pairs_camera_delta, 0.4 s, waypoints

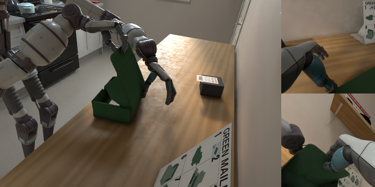R -81 -186 850, 48 87 12, 80 -38 -46, 6, tips 22 43 154, 30 69 155, 6 70 155. L 72 20 947, -25 97 5, -92 -25 30, 100, tips 21 2 153, 30 -118 155, 6 -118 155. Base. Camera 1416, 7 -85 -52

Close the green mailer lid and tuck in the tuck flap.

R: position x=-7 y=+3 z=+3 rotation rx=-0.7 ry=+1.5 rz=-3.5 grip=-6 thumb thumb_x=-1 thumb_y=+6 thumb_z=+0 index index_x=+0 index_y=-1 index_z=-1 middle middle_x=+0 middle_y=+1 middle_z=+0 | L: position x=+0 y=+0 z=+0 grip=-1 thumb thumb_x=+0 thumb_y=+0 thumb_z=+0 index index_x=+0 index_y=+0 index_z=+0 middle middle_x=+0 middle_y=-1 middle_z=+0 | base forward=+0 left=+0 turn_left=+0.0
